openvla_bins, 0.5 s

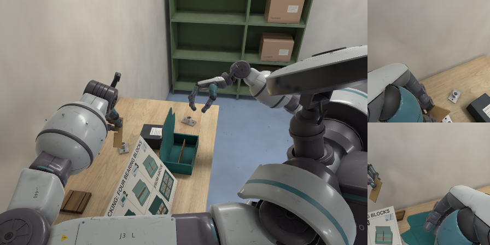R 68 -67 1250, -34 93 -15, -90 -27 33, 28, tips 21 34 153, 30 82 155, 6 82 154. L -255 6 1057, 39 45 80, 90 0 -44, 0, tips 22 -48 153, 30 -66 154, 6 -67 154. Base. Camera 1018, -1 -79 -61

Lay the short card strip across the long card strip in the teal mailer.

107 145 106 84 157 139 60 128 128 128 128 128 128 128 128 128 212 112 138 182 155 100 0 128 128 128 128 128 128 128 128 128 128 128 128
